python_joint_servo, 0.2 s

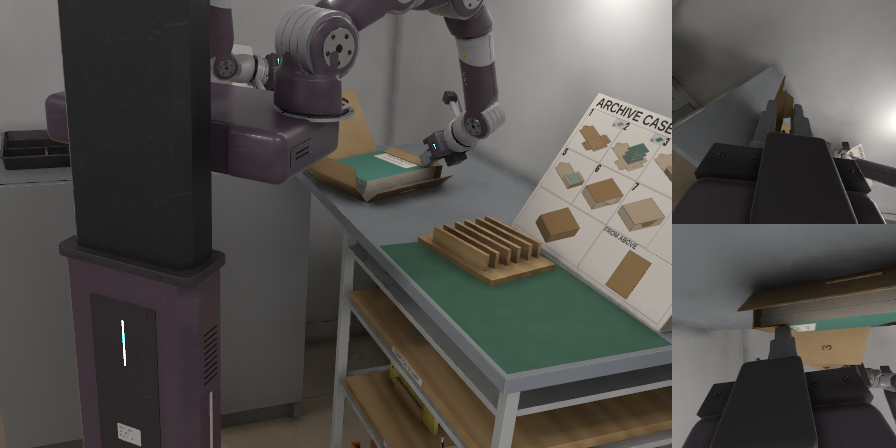R joints 28 56 27 77 85 51 19, 540 -251 62, 50 62 -61, -81 57 -9, 0. L joints 3 50 19 99 -46 -67 59, 598 68 178, 74 -63 -25, -27 -62 74, 24. Torso joints 794. Base. Camera -1028 -681 552, 86 35 -38, 40 -92 5
right.servo_j([0.496, 0.975, 0.473, 1.343, 1.479, 0.898, 0.336])
right.gripper.move(0.000)
left.servo_j([0.051, 0.875, 0.336, 1.720, -0.806, -1.167, 1.023])
left.gripper.move(0.024)
torso.move(0.794)
base.move(0.000, 0.000, 0.000)

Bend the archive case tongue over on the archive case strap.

right.servo_j([0.495, 0.982, 0.472, 1.338, 1.478, 0.890, 0.339])
left.servo_j([0.066, 0.838, 0.374, 1.766, -0.805, -1.195, 0.872])
